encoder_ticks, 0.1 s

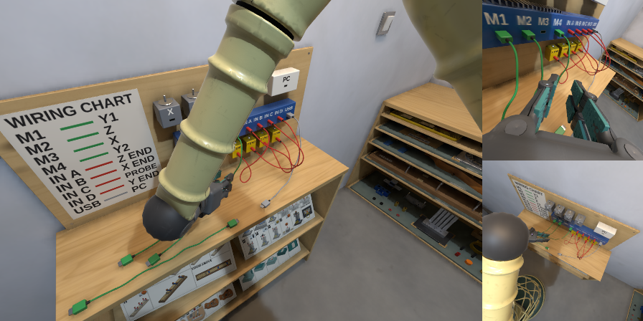R joints 134 -2 37 121 86 85 158, 656 -93 960, 51 -72 -47, -81 -58 1, 26. Torso joints 585. Camera 278 96 1387, 64 -42 -64, -55 -84 1
3571,2023,2473,3424,3027,3015,3850,26,585

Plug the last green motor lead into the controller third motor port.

3541,1994,2473,3388,3105,3058,3888,26,585
